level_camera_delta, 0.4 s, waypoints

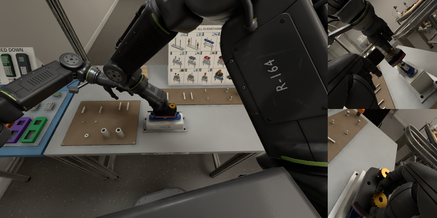R -23 399 307, 0 100 0, 99 0 -16, 19, tips 12 23 104, 20 54 105, 5 54 105, -9 35 47, -18 35 43. L -164 402 364, 43 90 -6, -89 43 12, 46, tips 12 1 103, 13 -79 103, 5 -36 62, -8 -33 55, -18 -32 50. Base. Head -13 53. Camera 535, 0 80 59, 100 0 0

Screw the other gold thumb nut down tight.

R499500499500476500501t500498500i500501500m500501500r501499501l501499501 L500500500500500500499t501499501i500501500m500500500r500500499l500500500 B500500500 E500500
